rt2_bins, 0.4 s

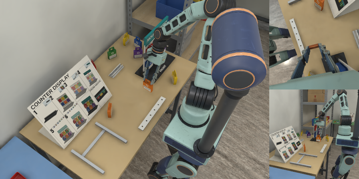R 350 -136 961, 3 32 -95, 100 -9 0, 39. Base. Camera -75 672 2018, 34 -52 -79, -84 -55 0

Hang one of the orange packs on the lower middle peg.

0 128 103 131 127 128 70 197 128 128 128
